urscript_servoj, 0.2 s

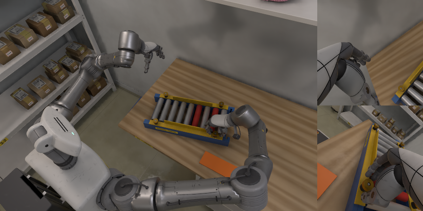R joints 83 76 -101 83 -34 64 84, 586 -318 97, -1 -1 -100, -12 99 -1, 36, tips 14 24 134, 25 77 136, 7 76 135, -11 43 71. L joints 82 37 -39 111 59 -116 72, 640 67 349, 0 0 -100, -100 0 0, 104, tips 9 10 133, 25 -112 135, 7 -113 135, -11 -113 131. Torso joints 630. Base. Camera 59 -505 1103, 41 43 -80, 59 -80 -12
servoj([1.4452, 1.3238, -1.7702, 1.4490, -0.6000, 1.1152, 1.4711]) # right
rq_move(166) # right
set_thumb([0.014, 0.024, 0.134]) # right
set_index([0.025, 0.077, 0.136]) # right
set_middle([0.007, 0.076, 0.135]) # right
set_ring([-0.011, 0.043, 0.071]) # right
servoj([1.4320, 0.6418, -0.6734, 1.9352, 1.0359, -2.0166, 1.2561]) # left
rq_move(0) # left
set_thumb([0.009, 0.010, 0.133]) # left
set_index([0.025, -0.112, 0.135]) # left
set_middle([0.007, -0.113, 0.135]) # left
set_ring([-0.011, -0.113, 0.131]) # left
set_torso([0.630])
set_base([0.000, 0.000, 0.0000])

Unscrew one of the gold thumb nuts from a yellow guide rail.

servoj([1.4337, 1.3689, -1.7689, 1.5091, -0.5927, 1.0029, 1.5757]) # right
rq_move(164) # right
set_thumb([0.015, 0.024, 0.134]) # right
set_middle([0.007, 0.077, 0.135]) # right
servoj([1.4319, 0.6420, -0.6743, 1.9342, 1.0349, -2.0159, 1.2555]) # left
set_base([0.000, 0.000, -0.0001])
